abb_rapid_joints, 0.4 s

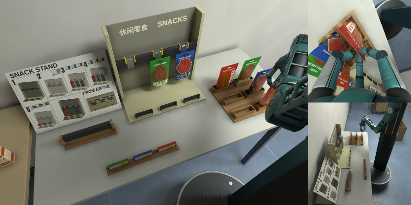R joints 112 19 89 -7 -72 -165, -94 -424 158, 7 3 -100, 58 81 7, 0, tips 0 -7 150, 8 5 150, -5 3 149. Torso joints 811. Base. Camera 329 202 765, 11 -61 -79, -99 -14 -3
MoveAbsJ [111.8,18.7,89.4,-6.8,-72.5,-165.1], vmax, fine, tool0;
g_MoveTo 0.0;
Set_thumb [0.0,-6.8,149.6];
Set_index [8.2,4.8,150.1];
Set_middle [-5.2,3.0,149.3];
Set_torso [811.1];
Set_base [0.0,0.0,0.0];

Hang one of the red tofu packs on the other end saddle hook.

MoveAbsJ [111.8,18.9,90.9,-6.7,-74.1,-165.3], vmax, fine, tool0;
g_MoveTo 30.4;
Set_thumb [0.0,16.5,133.3];
Set_index [-22.9,-13.7,122.5];
Set_middle [23.7,-13.9,122.3];
